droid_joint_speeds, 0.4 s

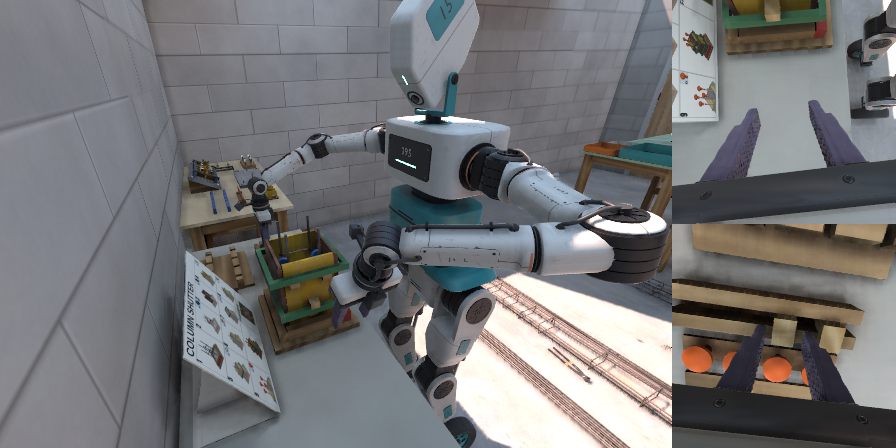R joints 78 55 -101 68 91 -68 12, 514 -433 808, 0 0 -100, 3 -100 0, 44. L joints 94 70 -100 110 108 -66 -48, 428 241 960, 5 -42 -91, -99 -12 0, 60. Torso joints 401. Base. Camera 632 719 1439, -32 -84 -44, -93 37 -3

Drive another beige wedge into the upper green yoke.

[-0.10, -0.06, 0.01, -0.10, -0.01, 0.09, -0.03, 0.97, 0.00, 0.00, 0.00, 0.00, 0.00, 0.00, 0.00, 0.53, 0.000, 0.000, 0.000, 0.000]
